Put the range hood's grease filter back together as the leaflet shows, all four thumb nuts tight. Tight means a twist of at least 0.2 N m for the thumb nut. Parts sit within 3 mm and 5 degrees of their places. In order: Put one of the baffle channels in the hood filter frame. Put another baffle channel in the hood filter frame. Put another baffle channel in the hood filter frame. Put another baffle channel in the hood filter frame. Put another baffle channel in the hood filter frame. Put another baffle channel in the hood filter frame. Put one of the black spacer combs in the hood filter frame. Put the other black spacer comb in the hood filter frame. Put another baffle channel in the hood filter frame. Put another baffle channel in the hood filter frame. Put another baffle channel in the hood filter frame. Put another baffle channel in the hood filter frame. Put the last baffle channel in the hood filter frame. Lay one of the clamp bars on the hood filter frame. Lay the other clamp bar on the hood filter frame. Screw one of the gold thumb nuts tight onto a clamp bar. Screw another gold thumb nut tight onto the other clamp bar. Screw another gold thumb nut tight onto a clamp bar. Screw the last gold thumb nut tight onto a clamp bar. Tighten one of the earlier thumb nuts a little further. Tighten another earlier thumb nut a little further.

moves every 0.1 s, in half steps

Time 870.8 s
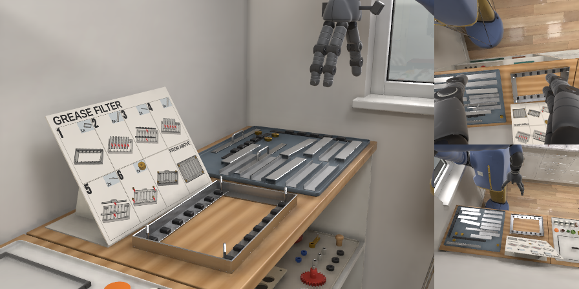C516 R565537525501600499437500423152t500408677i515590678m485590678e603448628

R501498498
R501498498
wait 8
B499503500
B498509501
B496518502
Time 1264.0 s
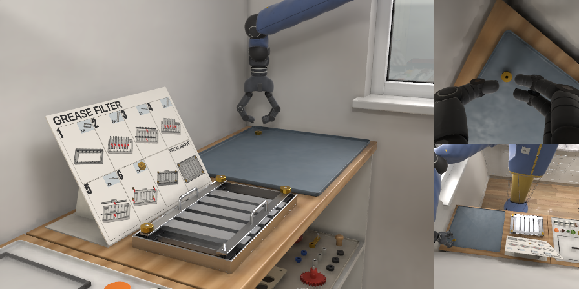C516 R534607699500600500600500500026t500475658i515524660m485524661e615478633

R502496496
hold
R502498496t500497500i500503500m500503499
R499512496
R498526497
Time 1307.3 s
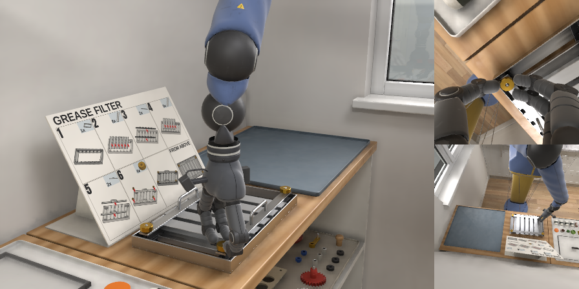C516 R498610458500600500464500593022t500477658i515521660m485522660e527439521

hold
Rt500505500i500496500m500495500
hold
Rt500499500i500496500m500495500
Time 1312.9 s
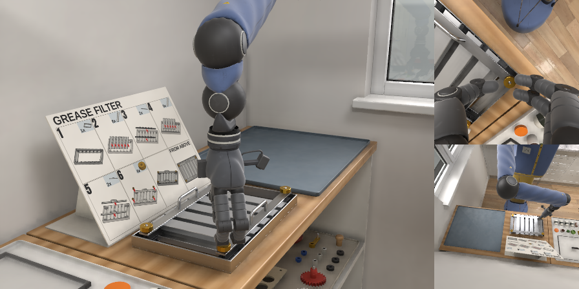C516 R499604461500600500521500402026t500475659i515524661m485523661e531477555

R538480561500436500500e521432541
R537488564502424499500e526466552
R534494559501422497500e529488556
R532498553499424498500e527482547
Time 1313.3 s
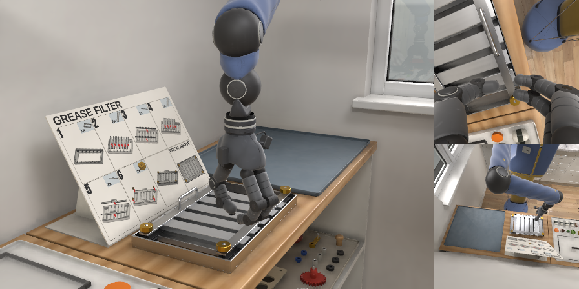C516 R507602474500600501568500427026t500475659i515523660m485523660e536468565

R530496550500424500500
R530498547502424499500
R527498547502422499500
R528498544500422500500e524468532
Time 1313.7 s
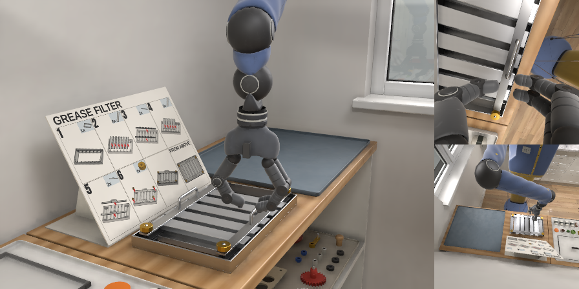C516 R512601484500600501595500470026t500475659i515523660m485523660e542461574

R526498545500424500500e524466527
R528498544501424497500e524470527
R526498545501424497500e526474531
R526498545500424500500e528474534
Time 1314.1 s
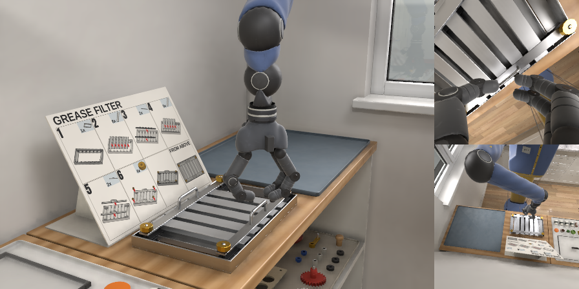C516 R519602496500600500593500536026t500475659i515523660m485523660e547453580

R526498545500424500500e529472531
R530498547502422499500e529472531
R530498547502422499500e529472528
R530496550500422500500e534472532
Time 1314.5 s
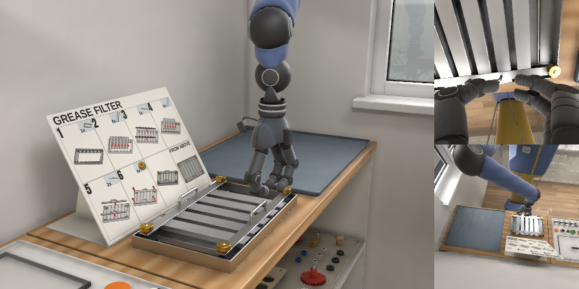C516 R525601507499600500558500582026t500475659i515523660m485523660e553446585

R532498553501422497500e537476535
R534498559501424497500e539476536
R538502561500426500500e546484546
R535504561500442500500e559516568
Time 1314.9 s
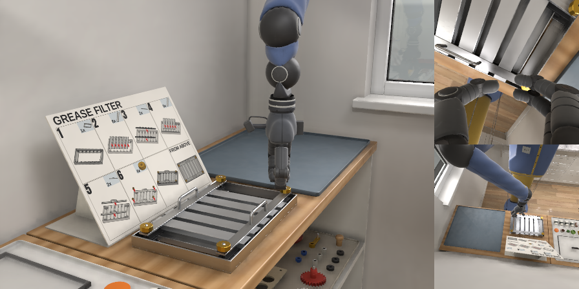C516 R532602520499600500503500600026t500475659i515523660m485523660e562441594

R534506557502462499500e567548583
R525514539502482499500e552554564
R512518521e529544538
R503510505
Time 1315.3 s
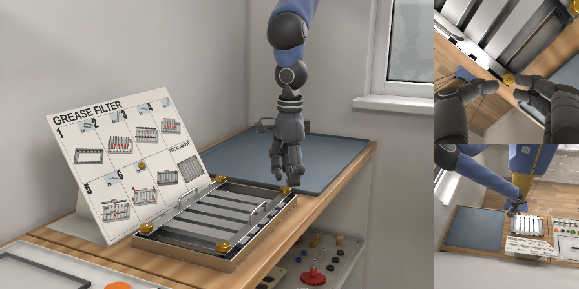C516 R538605530500600500485500599026t500475659i515523660m485523660e572451606

R501500497
R501498494500500500500
hold
hold
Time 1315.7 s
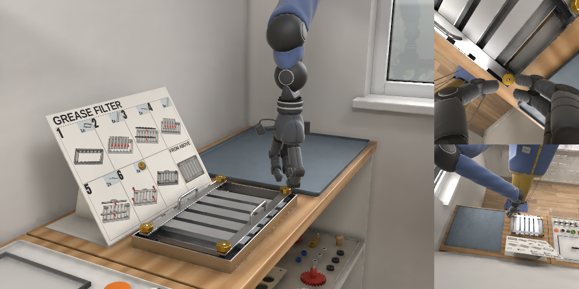C516 R538605530500600500485500599026t500475659i515523660m485523660e573451607

R498508501e508524509
R494518502e509540513
R494520499e511544516
R498512497e509538513
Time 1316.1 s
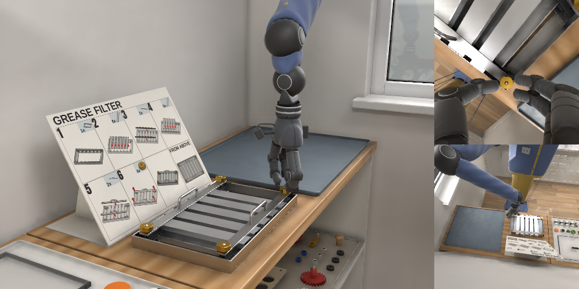C516 R537608531500600500485500599026t500475659i515523660m485523660e574457609

R502510496e507528510
R501504497
R501502497
hold
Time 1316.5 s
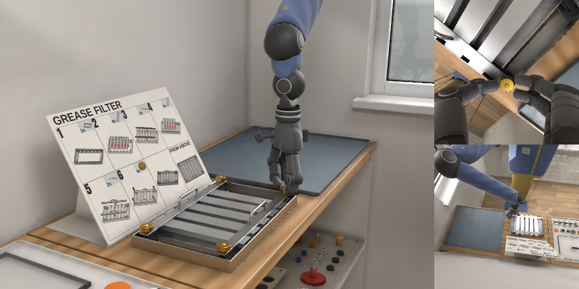C516 R537610531500600500485500599026t500475659i515523660m485523660e574461610

hold
Rt500505500i500496500m500496500
Rt500506500i500495500m500495500
Ri500495500m500495500
Rt500499499i500495500m500495500
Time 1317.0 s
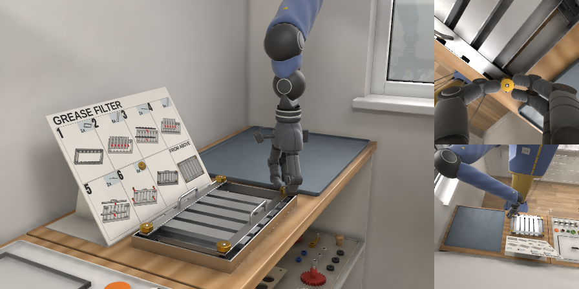C516 R537610531500600500485500599018t500478659i515519660m485519660e574461610

Ri500495500m500495500
Ri500500499m500495500
Ri500501500m500499500
Rt500506498i500496498m500498498
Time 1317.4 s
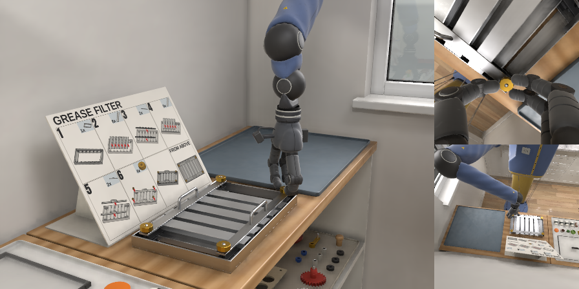C516 R537610531500600500485500599017t500477658i515518660m485515660e575461610

Rt500510496i500492497m500495497
Rt500507497i500495498m500496498
R501498497500504500500t500506497i500493497m500495497
R499498498500528500500t500507497i500492497m500494497
R501498497500556500500t500508496i500491496m500493496
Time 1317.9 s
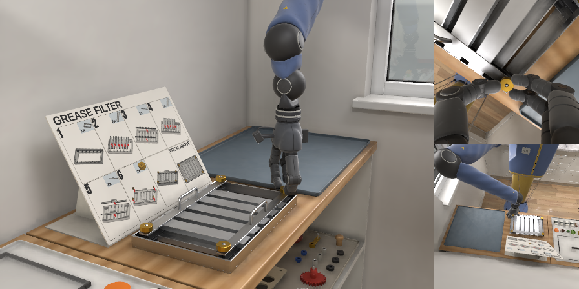C516 R537610531500600500489500599015t500478658i515517660m485516660e575462610

R501498497500568500500t500510496m500492496
R501498497500568500500t500509496
R501498497500568500500t500508496i500492496m500493496e506514505
R501498497500568500500
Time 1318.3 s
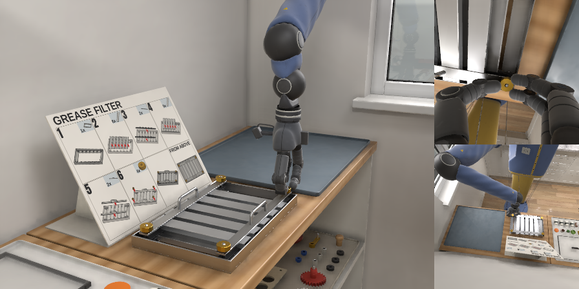C516 R537610531500600500538500593015t500479658i515517660m485516660e576465612

R499498496500570500500t500509495i500491495m500492495
R501498497500570500500t500511495i500490495m500491495
R501498497500570500500t500512494i500489494m500489494
R499498496500562500500e505512504
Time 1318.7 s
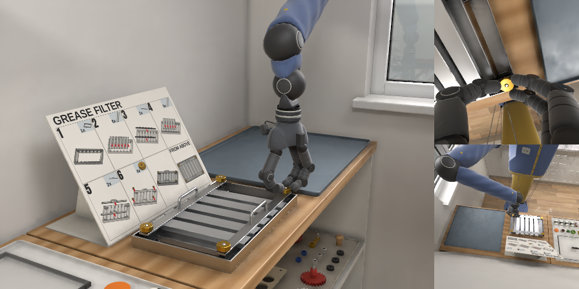C516 R537610531500600500579500561015t500479658i515517660m485516660e578469614

R499498496500540500500
hold
hold
R501498497
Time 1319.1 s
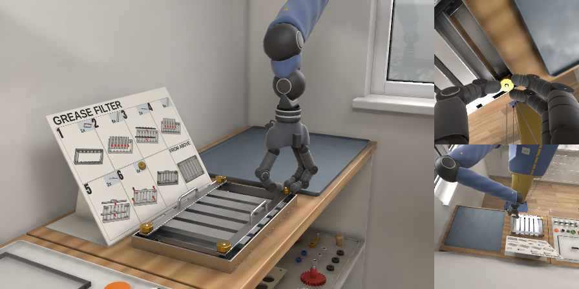C516 R537610531500600500591500541015t500479658i515517660m485516660e578469614

R501498497500504500500
R501498497500526500500
R501498497500548500500
R499498496500558500500
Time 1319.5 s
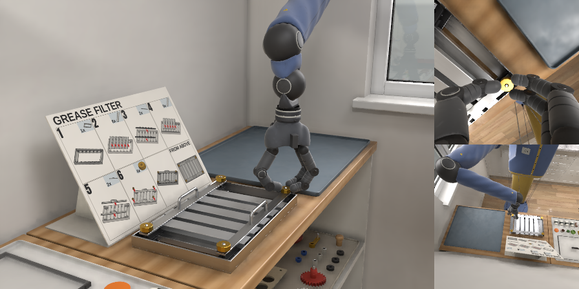C516 R537610531500600500598500518015t500479658i515517660m485516660e579471614

R499498496500560500500
R499498496500560500500e505512504
R499498496500560500500
R499498496500560500500
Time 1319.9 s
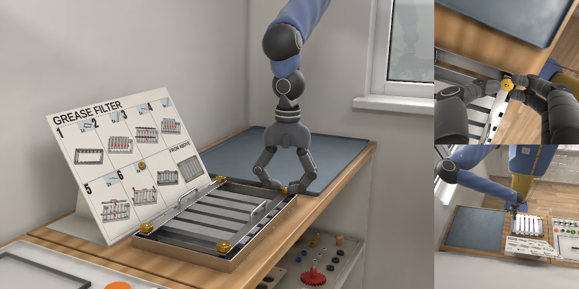C516 R537610531500600500596500473015t500479658i515517660m485516660e579474615

R499498496500554500500
R499498496500534500500
hold
Ri500488493
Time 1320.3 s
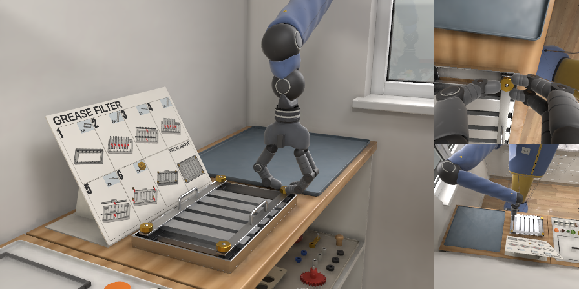C516 R537610531500600500589500454015t500479658i515517660m485516660e580476615

hold
R499498496501506502500
R499498496501532502500
R498498497498554501500e510510508
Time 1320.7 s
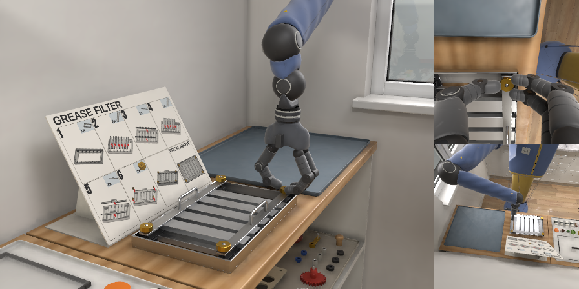C516 R537610531500600501581500441015t500479658i515517660m485516660e580476615

R498498497498542501500
hold
hold
hold
R499498496500502500500t500506498i500494497m500494497
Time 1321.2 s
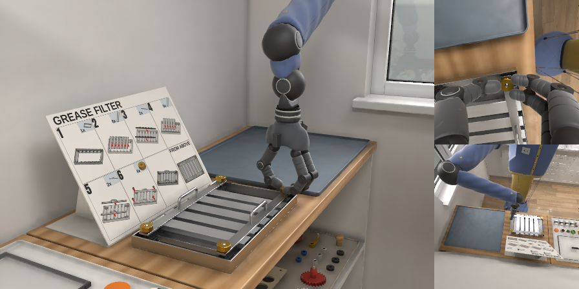C516 R537610531500600500573500432015t500479658i515517660m485516660e581477616

R499496496t500500501i500499500m500499500
R499494496t500498500i500502500m500502500
R499494496t500497500i500503500m500503500
R501492497t500496500i500504500m500505500
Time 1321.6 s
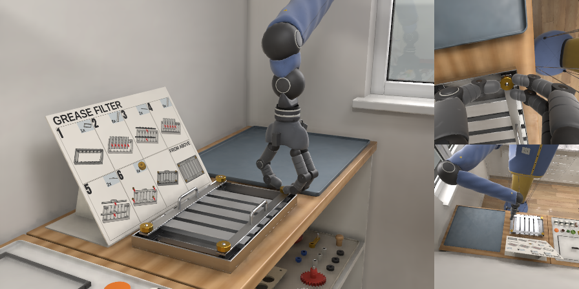C516 R536610530500600500572500431019t500476659i515519661m485518660e581476616

R499488498500496500500t500497500i500505500m500506500
R485482506500482500500t500499500
R469478514500466500500i500502499
R460482520502446499500
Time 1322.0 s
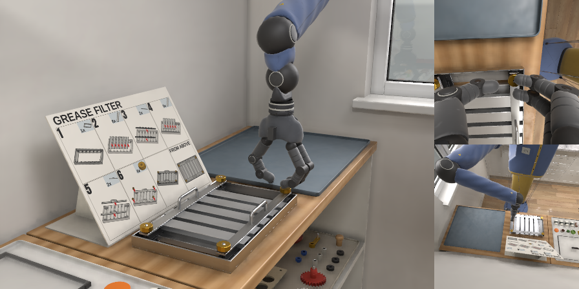C516 R533607532500600500581500441026t500475659i515523661m485523660e581473616

R457490522502430499500e495472496
R458492520500422500500e492472491
R460494520500422500500e493474493
R464496518500424500500
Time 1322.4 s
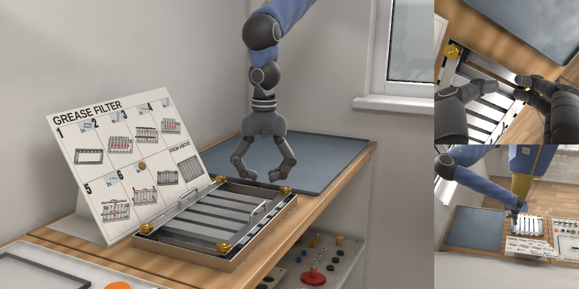C516 R524605537501600500600499494026t500475659i515523660m485523660e579467614

R465496519501424502500
R464496518501422502500
R465496517500424500500e490478490
R465496517500424500500e489474488
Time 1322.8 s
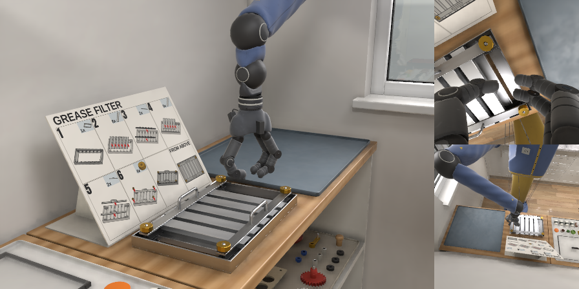C516 R516605542500600500586500551026t500475659i515523660m485523660e576462611

R464496518501424502500e489478488
R462496519501422502500e484480484
R459498521500422500500e484478484
R455498524500426500500
